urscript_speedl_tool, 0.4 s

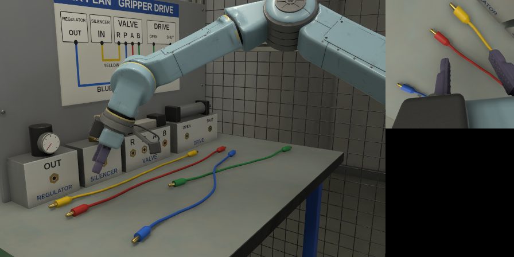R -195 230 692, -43 90 -6, -25 -6 97, 55. Base. Camera 324, 0 21 98, 100 0 0

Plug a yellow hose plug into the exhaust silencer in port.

speedl(in_tool([0.024, -0.002, 0.044, 0.18, 0.09, -0.35]), a=5)
rq_move(60)
set_base([0.000, 0.000, 0.000])
